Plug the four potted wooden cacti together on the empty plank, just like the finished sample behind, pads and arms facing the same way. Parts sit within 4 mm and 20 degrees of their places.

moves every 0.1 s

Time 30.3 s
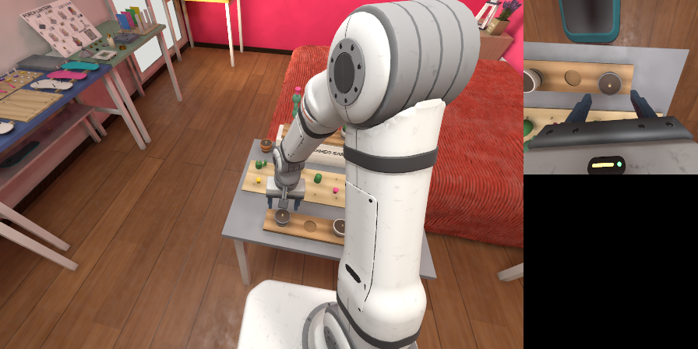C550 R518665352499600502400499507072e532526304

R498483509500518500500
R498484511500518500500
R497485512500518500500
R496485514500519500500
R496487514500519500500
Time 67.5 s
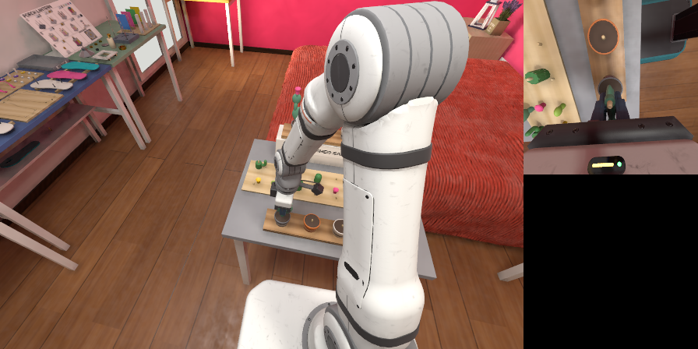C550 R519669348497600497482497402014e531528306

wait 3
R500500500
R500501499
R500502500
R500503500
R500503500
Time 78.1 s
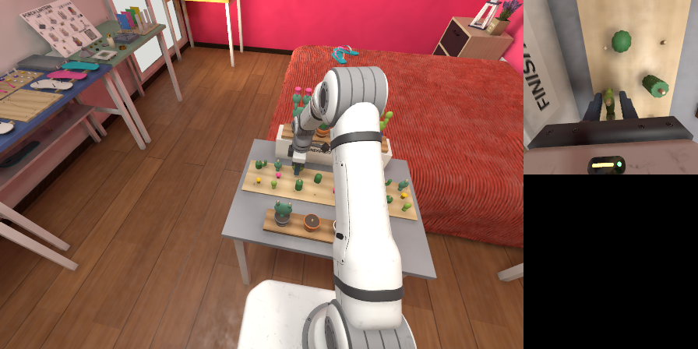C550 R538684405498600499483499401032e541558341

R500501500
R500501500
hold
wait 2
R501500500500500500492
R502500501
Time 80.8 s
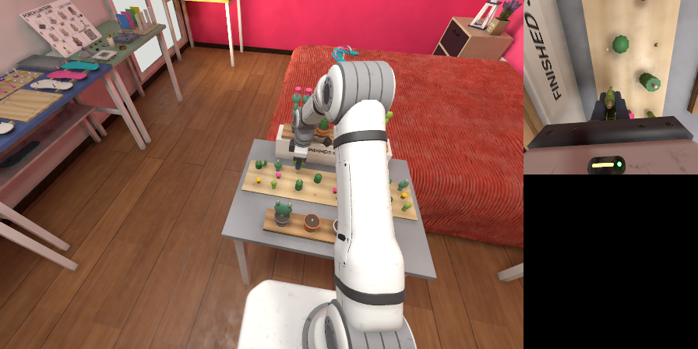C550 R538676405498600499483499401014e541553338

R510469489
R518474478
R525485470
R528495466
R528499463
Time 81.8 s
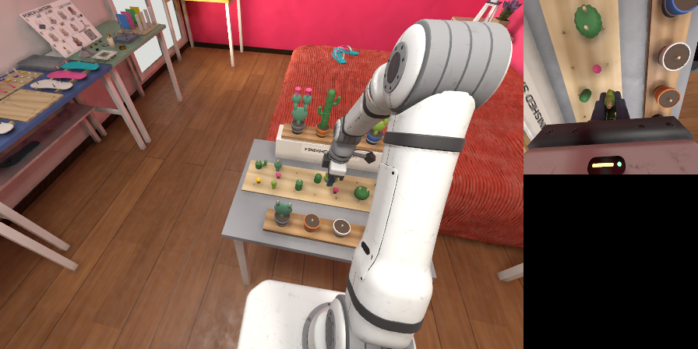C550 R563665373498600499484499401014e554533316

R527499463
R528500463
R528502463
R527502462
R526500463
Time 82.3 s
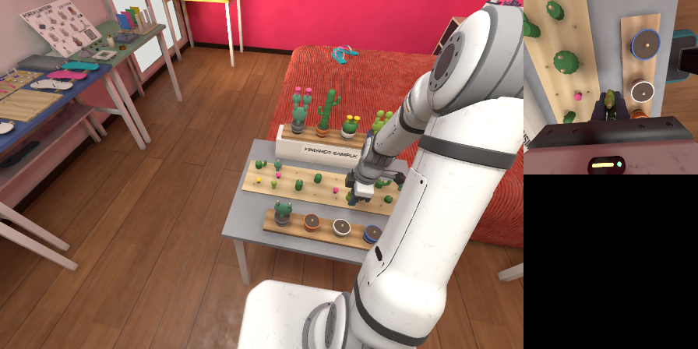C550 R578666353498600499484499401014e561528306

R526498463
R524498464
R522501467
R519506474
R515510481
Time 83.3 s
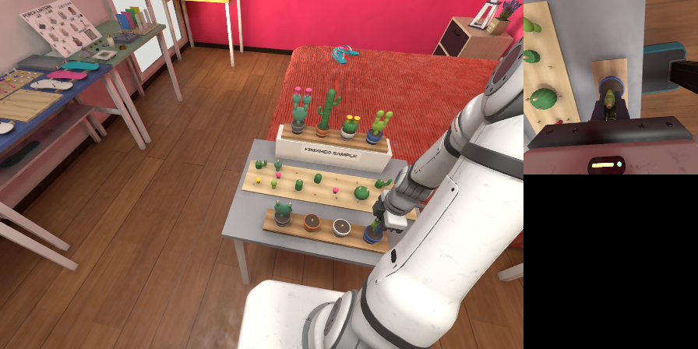C550 R592670333498600499483499401014e570527299

R500500500
hold
hold
R500500500
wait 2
R500501499
R501502499
R501503499500501500500
R500503499
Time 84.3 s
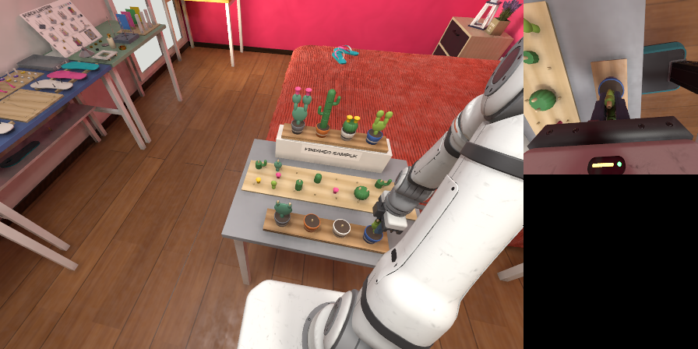C550 R593671333498600499483499401014e570527300

R500502499
R500502500
hold
R500501500
hold
hold
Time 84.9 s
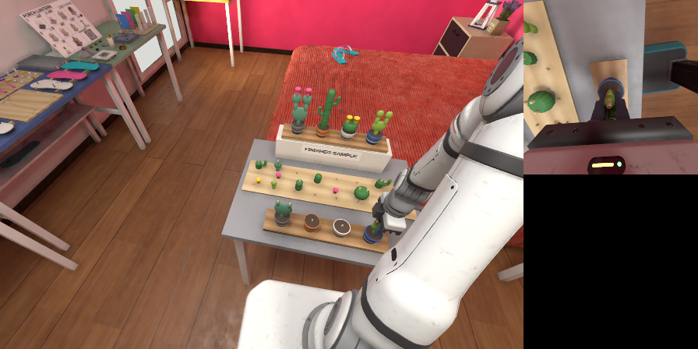C550 R593672333498600499483499402014e571528300

R500501501
R500502501
R500503500
R500503500
R500503500
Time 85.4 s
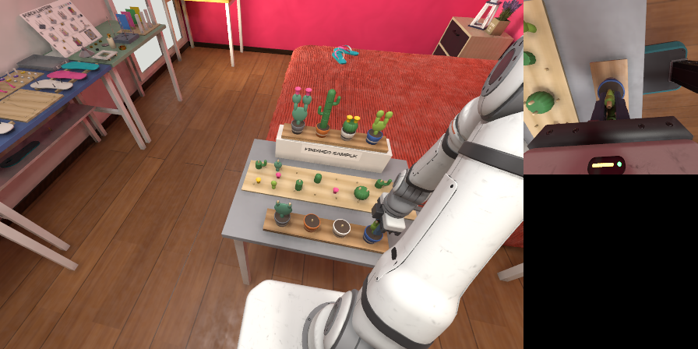C550 R593673333498600499483499402014e572529301

R500502501
R500501500
hold
hold
R500501500500500500518
hold
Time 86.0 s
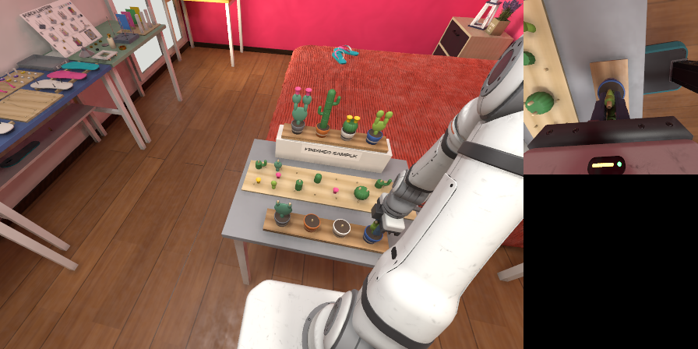C550 R593673333498600499483499402014e572529302

hold
hold
hold
hold
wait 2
R500497500
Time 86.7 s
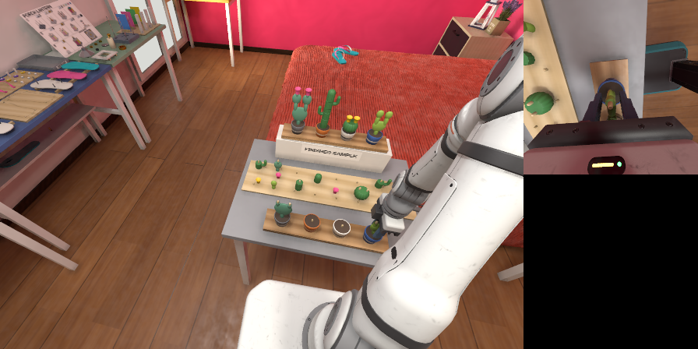C550 R593674333498600499483499402032e572529302

R500493500
R501486500
R501480500
R501472500
R501468503500500500538
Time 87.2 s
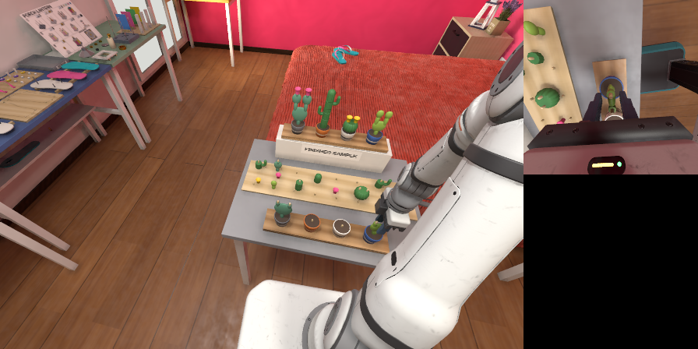C550 R593665333498600499483499402032e567525295

R501475517
R502486532500501500500
R503498543499502501500
R504505546500503501500
R505509547500503500500
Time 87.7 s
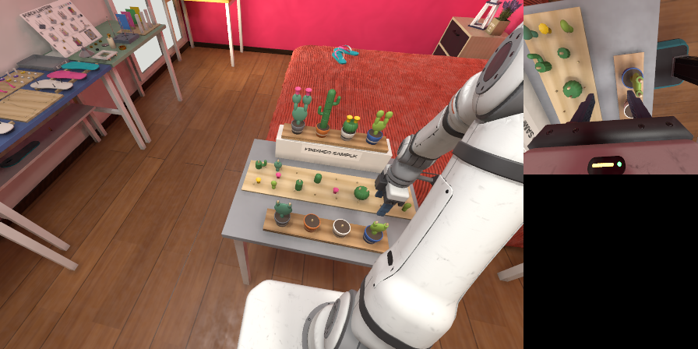C550 R594659350498600499480498402064e566527300

R506509548500503500500
R505509548501503500500
R505511545501502500500
R504520534501502500500
R503531522500502500500
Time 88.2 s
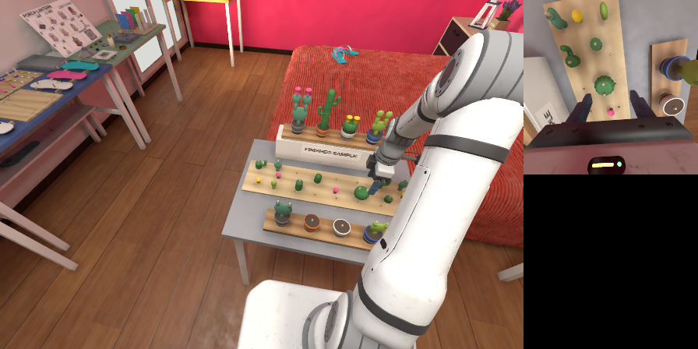C550 R597665373498600499476498403070e571538317

R501536510
R498535503
R498529500
R499522499
R500514499
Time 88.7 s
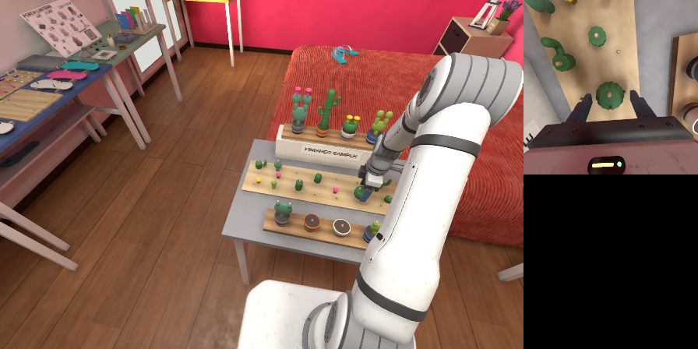C550 R596682376498600499475498403070e574548327

R500508500
R500504500
R501502500
hold
hold
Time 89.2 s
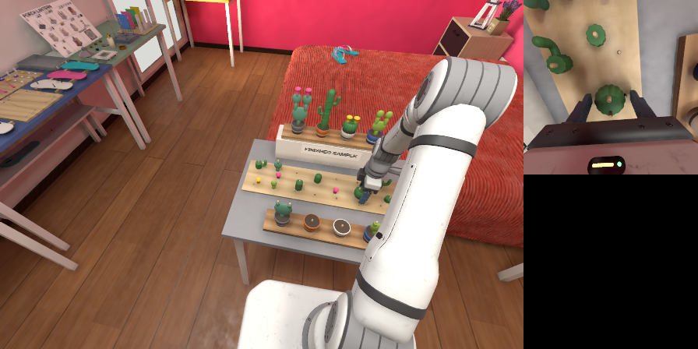C550 R597685376498600499475498403070e575549328

R500500501
hold
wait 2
R499500500500500500492
R498500501
hold
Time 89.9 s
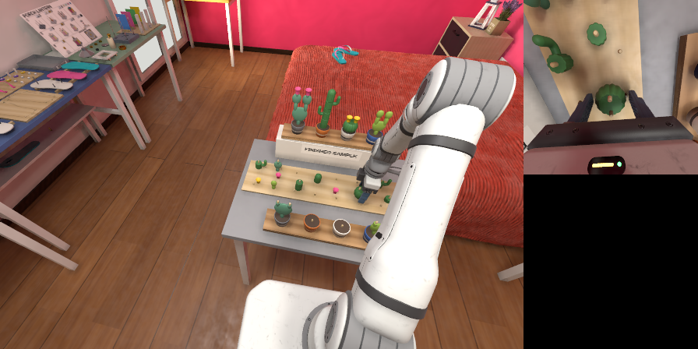C550 R596685376498600499475498403062e575549328

R499500500501500500492
R500500500
R500500500500500500492
hold
R500500500500500500492
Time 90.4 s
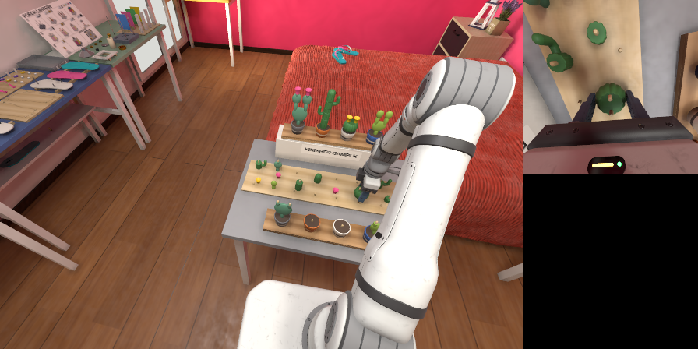C550 R596685376498600499475499403055e575549328

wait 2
R500498500
R500496500
R500494500
R500492500
R500488500
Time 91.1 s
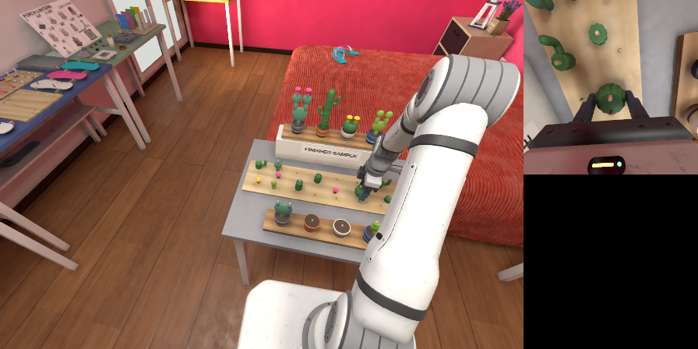C550 R596682376498600500475499403055e574548327

R500483500
R500476500
R498470498
R492469490500499500500
R485473480500498500500
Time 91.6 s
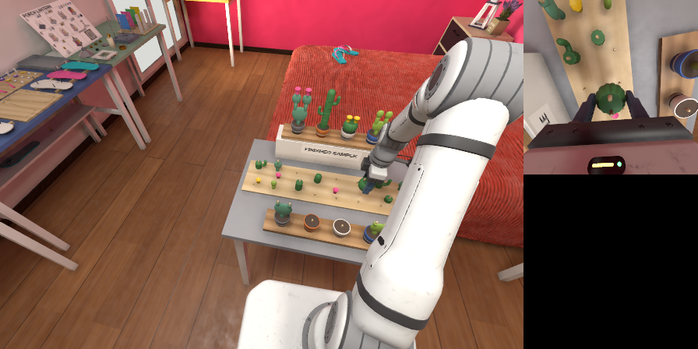C550 R594668374498600500475499403055e571540320

R478483470500496500500
R474493465499496500500
R472498462499496500500
R472499462500496500500
R473500462500496500500
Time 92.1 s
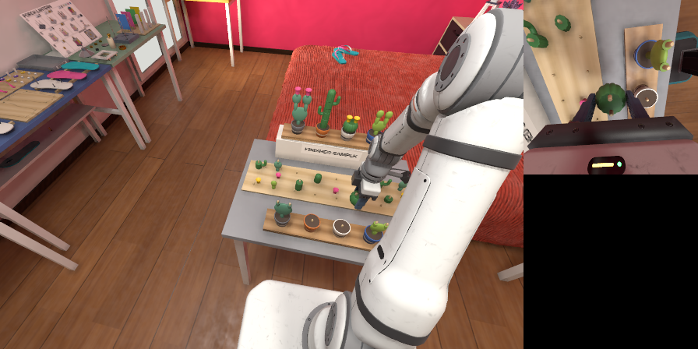C550 R580665355498600500483500402055e563529308

R474501462499496501500
R476502465499497501500
R479502469500498500500
R483504477
R487507485
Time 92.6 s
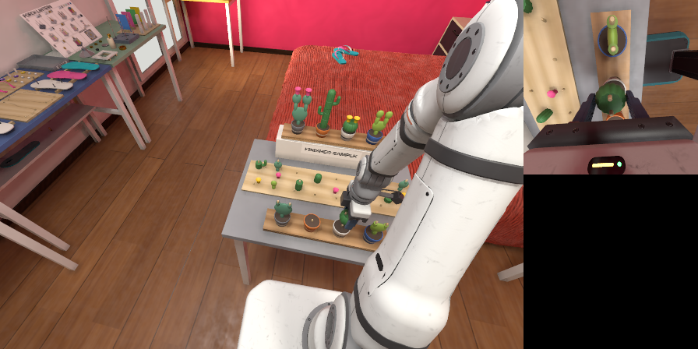C550 R569667339498600500487499401055e557524300

R493508493
R497507498
R499504500
R499502500
R500501500
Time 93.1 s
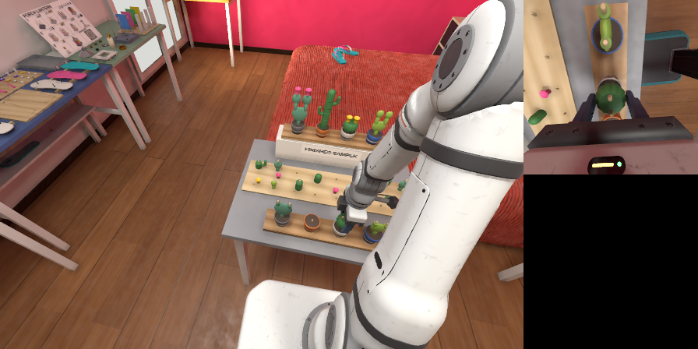C550 R567670338498600499487499401055e557525302

hold
hold
R500500500
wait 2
R500501501
R500503501
R500504501
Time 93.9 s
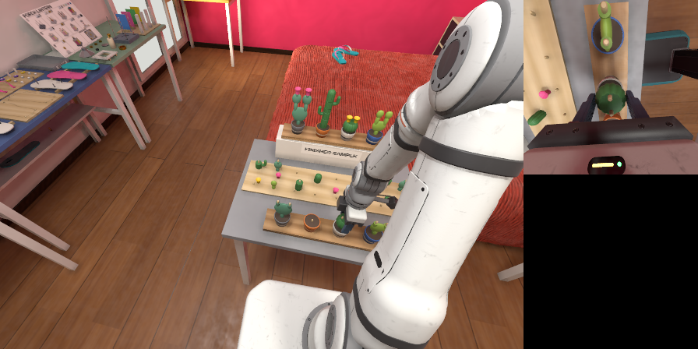C550 R568671338498600499487499401055e557526303

R500504500
R500503500
R500502499
R500502499
hold
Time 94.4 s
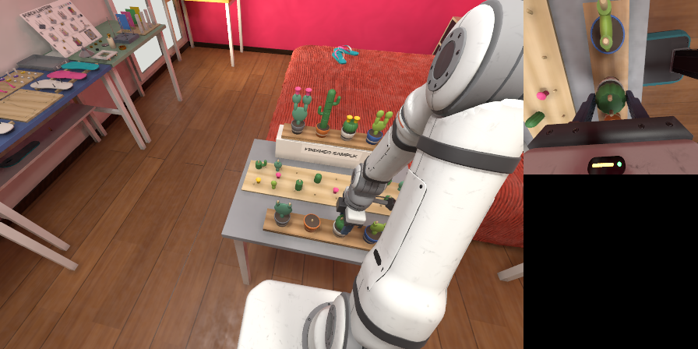C550 R568672338498600499487499401055e557527304

hold
R500500500
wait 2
R499501501
hold
R500502501
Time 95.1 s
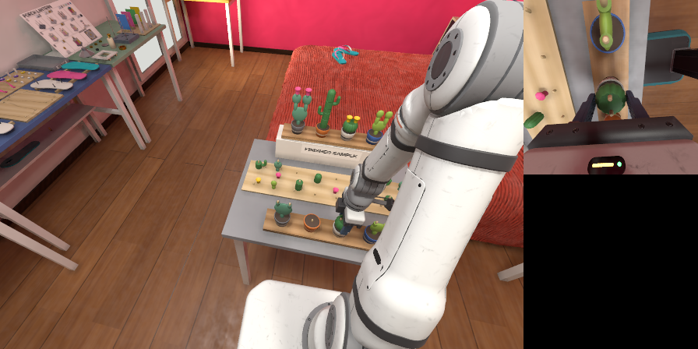C550 R567673338498600499487499401055e557527305

hold
R500501501
hold
hold
R500501500500500500514
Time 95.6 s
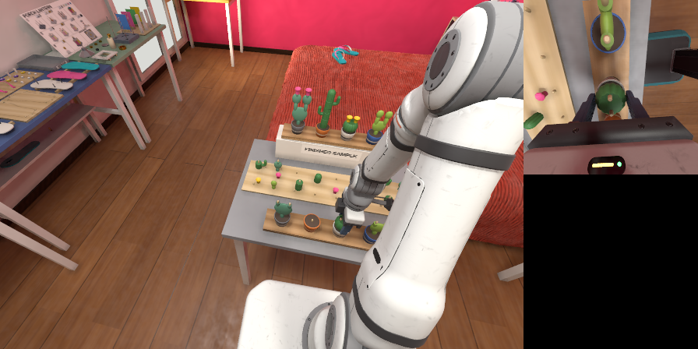C550 R567673338498600499487499401055e558528306

hold
hold
hold
hold
hold
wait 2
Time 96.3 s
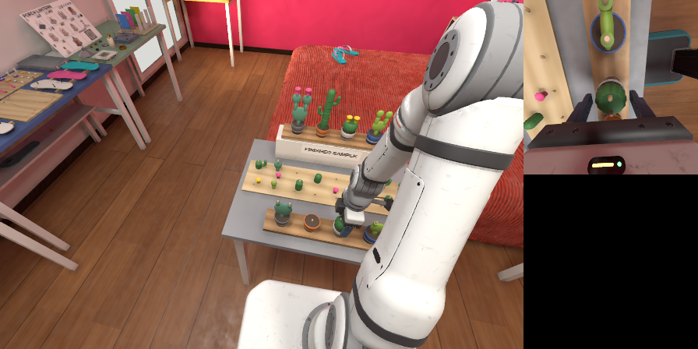C550 R567674338498600499487499401069e558528306

R500497500
R500493500
R500486500
R499481500
R497476503
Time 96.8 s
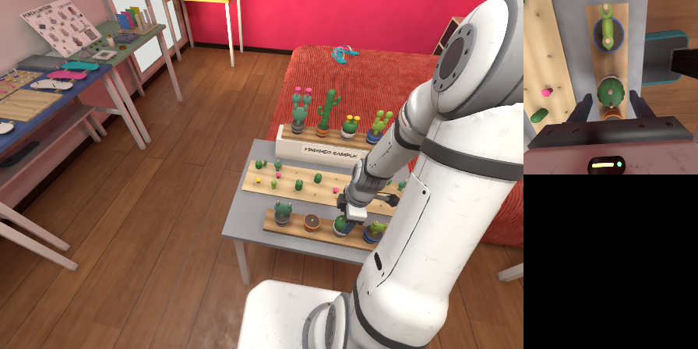C550 R567667338498600499487499401069e556525301

R493475509500500500492
R486483521
R480494531
R477502538
R476504539500501501492
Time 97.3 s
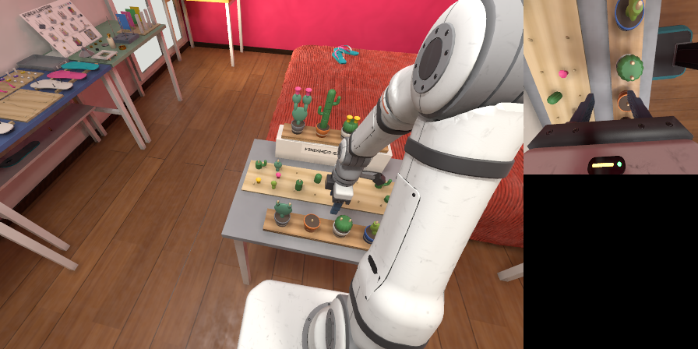C550 R558662353498600499487499401057e551525301

R476504540
R476503541500501500492
R475503541
R475503540
R475503539501501501500
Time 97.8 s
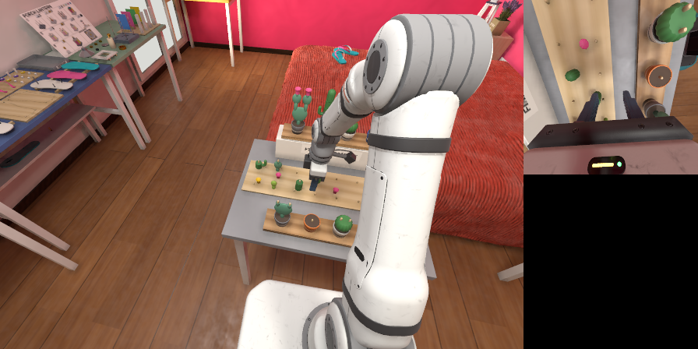C550 R545664374498600498485498401045e545532315

R477505536
R481516528
R487528519500501500503
R494534511
R499534504
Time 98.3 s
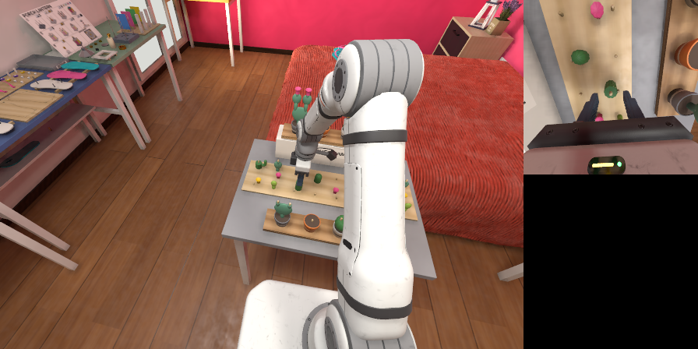C550 R537676386498600498483498401048e541543328

R501528500
R502521499501500500496
R501513499
R501508499
R500504500
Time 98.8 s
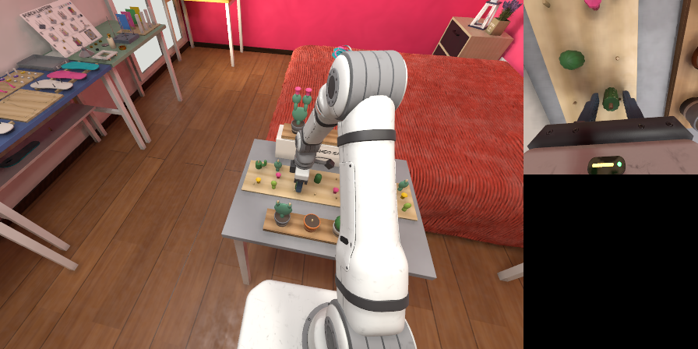C550 R538685386498600499483499401044e541548334

R500502501
R500501501
hold
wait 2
R499500499500500500492
hold
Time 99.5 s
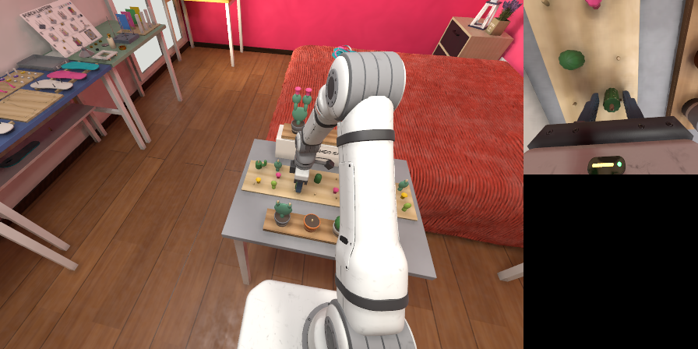C550 R538685386498600499483499401044e540549334

R499500499
hold
R500499499500500500492
hold
R500500500500500500492
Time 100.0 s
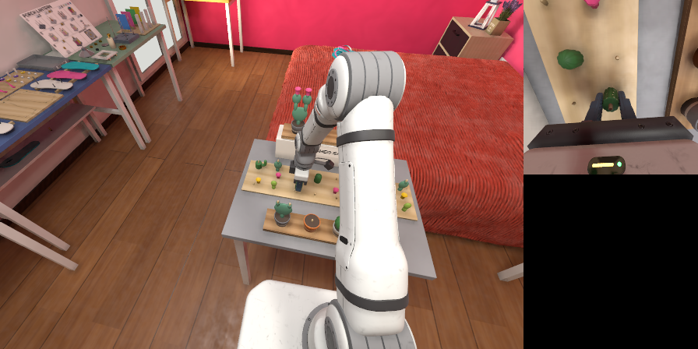C550 R538685386498600499483499401028e540549334

hold
R500500500500500500492
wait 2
R500498500
R500496500
R499494500
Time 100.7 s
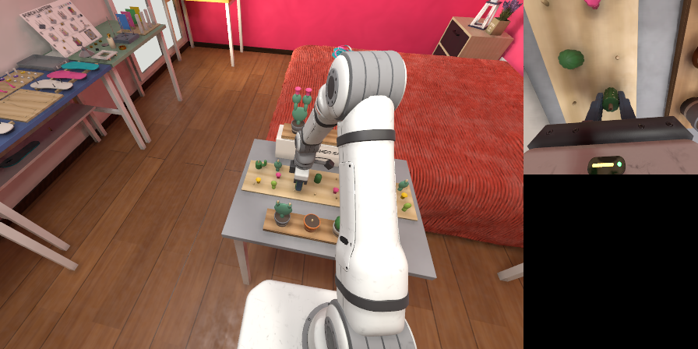C550 R538684386498600499483499401027e540548334

R499492499
R499488500
R500482500
R500475499
R500471495
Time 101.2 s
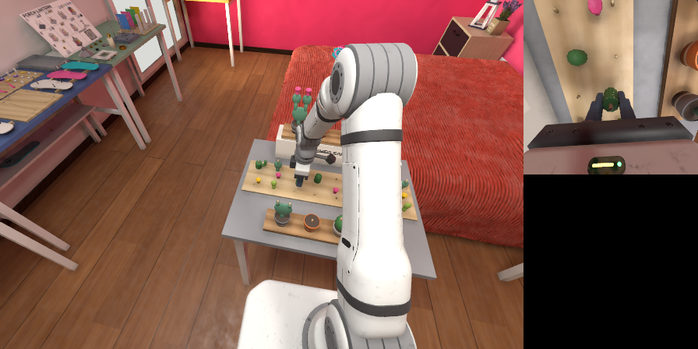C550 R537676385498600499483499401027e540544329

R502473483
R504479470
R507488460
R508495455
R508499453
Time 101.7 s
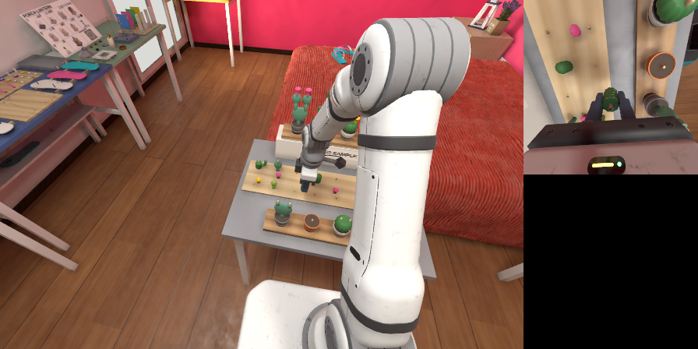C550 R540667369498600500483499401027e542532315

R507499454
R507498457
R507498461
R505502468
R503505475
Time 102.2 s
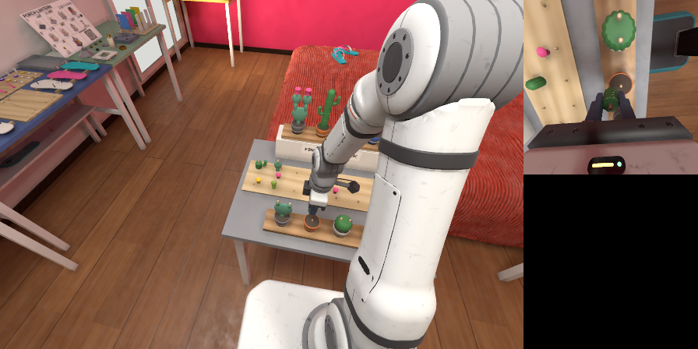C550 R543667348498600500483499401027e544526304

R501507485
R501506494
R500504499
R500502500
R499501499
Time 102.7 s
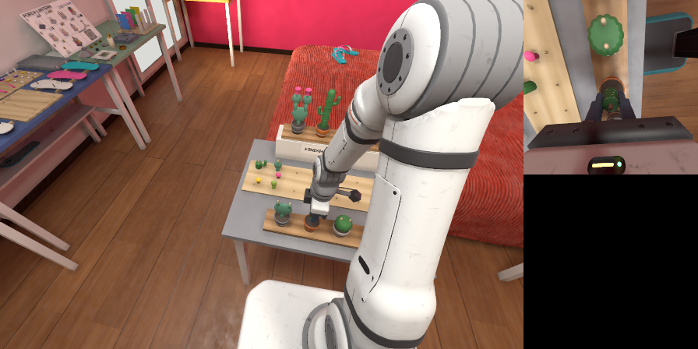C550 R544670344498600499483499401027e544526305

R499501499
hold
hold
hold
R500501500
R501502499
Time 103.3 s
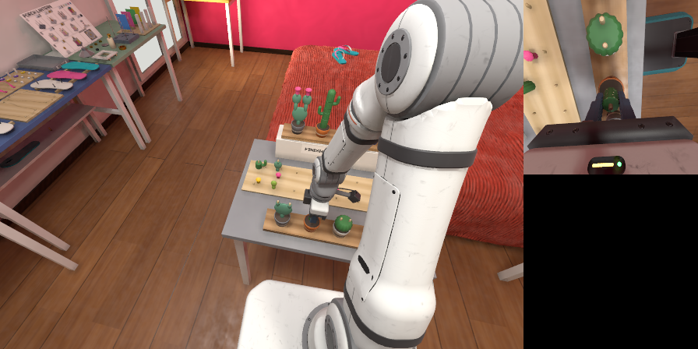C550 R543670343498600499483499401027e544526305

R500503499
R500503499
R499503500
R500503500
R500502499
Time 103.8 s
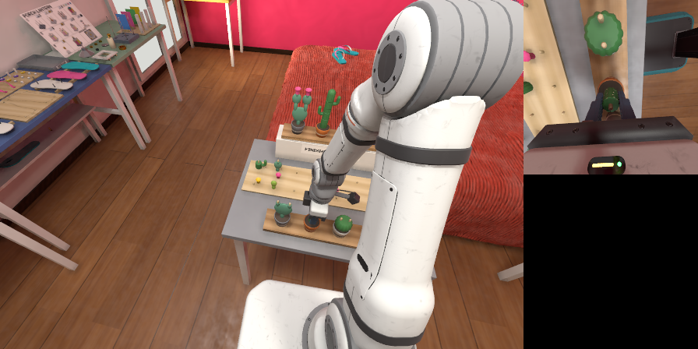C550 R543672343498600499484499401027e544527307

R500501499
hold
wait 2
R500501500
R500502500
R500503500
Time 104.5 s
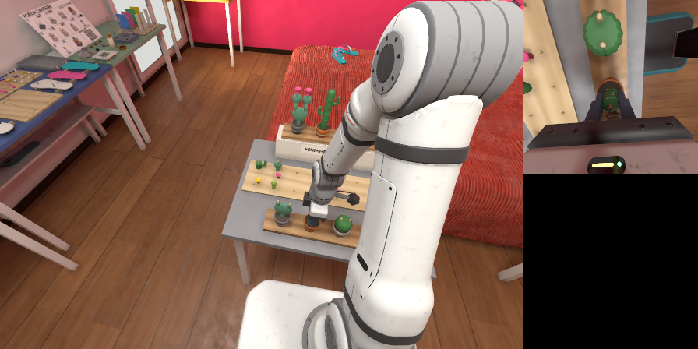C550 R543673343498600499483499401027e544528308

R500503500
R501503500
R501502500
hold
hold
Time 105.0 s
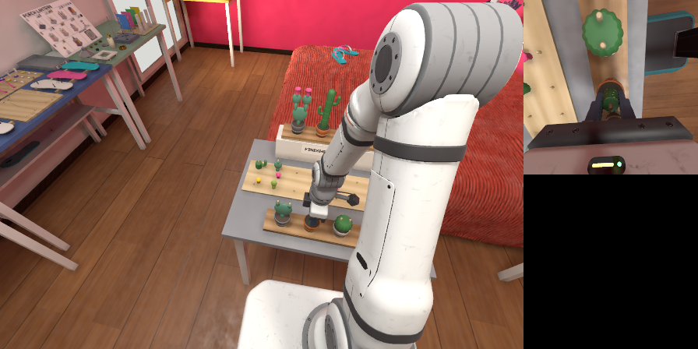C550 R544674343498600499483499401027e544528309

R501502500500500500517
hold
hold
hold
hold
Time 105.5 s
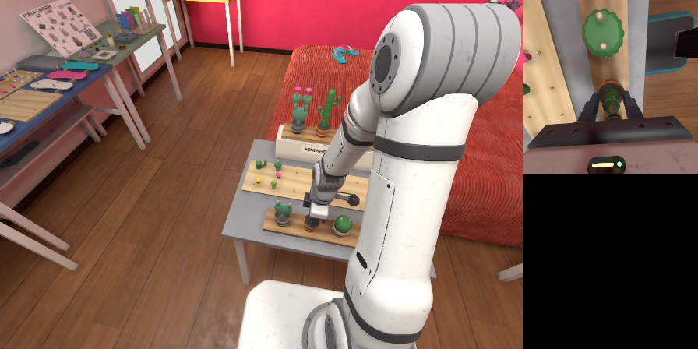C550 R544674343498600499483499401044e544528309

hold
hold
hold
R500496500
R500492500
R499487500
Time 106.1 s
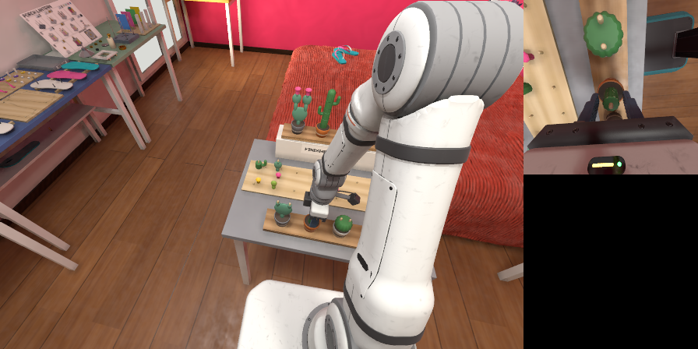C550 R544672343498600499483499401044e544527307

R499481500
R503474502
R509472505
R521481513
R533492521
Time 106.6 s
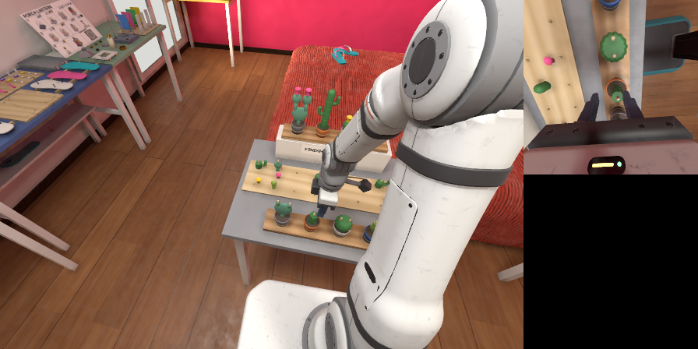C550 R550661347498600499484499401044e546523298

R541499525
R543500525
R541502523
R540504524
R540505524
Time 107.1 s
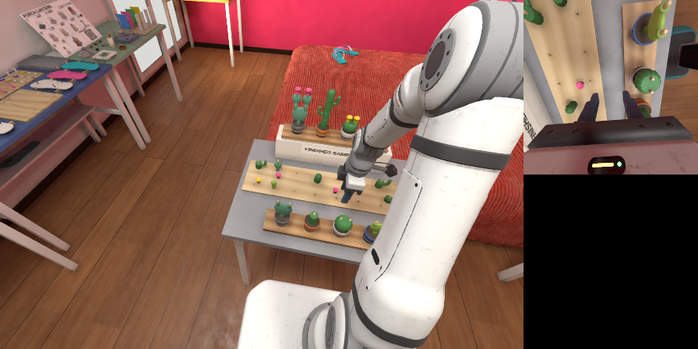C550 R572662360497600499483498401044e556527306

R541504524
R541504523
R540504523
R539503524
R539501524
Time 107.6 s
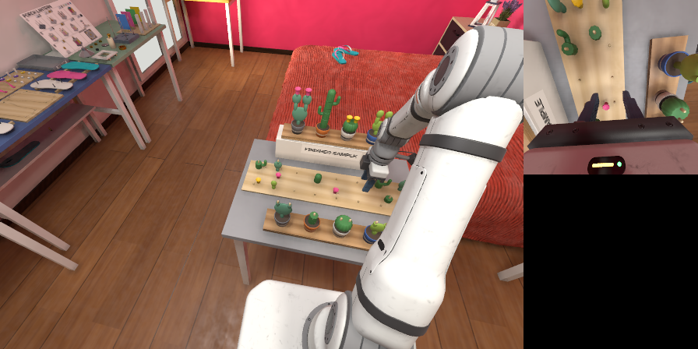C550 R591664371497600499483498401044e567535315

R540501524
R541502525
R542503526
R541505525
R531518519
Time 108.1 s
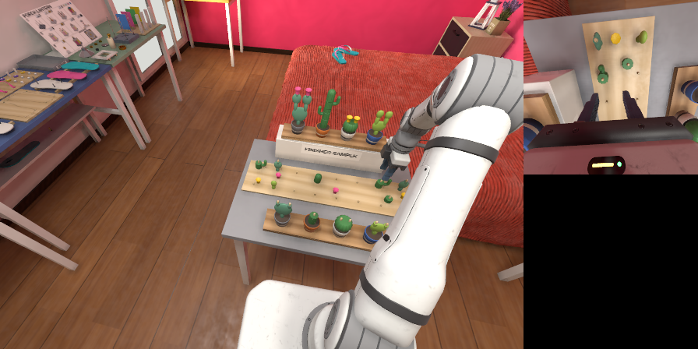C550 R615666386497600499484498401044e579546323

R519532512
R508538506
R501536503
R499529501
R498523500
